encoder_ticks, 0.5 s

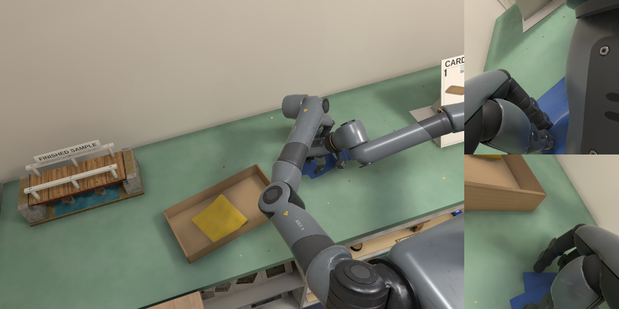R joints 77 52 -94 110 48 -37 53, 566 8 29, 1 1 -100, 73 69 1, 24, tips 17 18 124, 26 74 125, 6 43 75, -13 40 67. L joints 67 16 -50 60 82 -66 -40, 648 -84 47, 0 0 -100, -10 99 0, 0, tips 16 -38 125, 24 -51 125, 6 -52 126, -13 -48 121. Torso joints 651. Camera -50 464 1027, 60 -19 -77, -38 -92 -7
2924,2638,976,3295,2594,1624,2650,24,17,18,124,26,74,125,6,43,75,-13,40,67,2808,2231,1476,2728,2986,1295,1592,0,16,-38,125,24,-51,125,6,-52,126,-13,-48,121,651

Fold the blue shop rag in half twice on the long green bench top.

2913,2639,974,3293,2581,1629,2651,24,17,18,124,26,74,125,6,43,75,-13,40,67,2808,2231,1476,2729,2986,1295,1592,0,18,-60,117,23,-39,121,6,-46,123,-12,-48,121,651
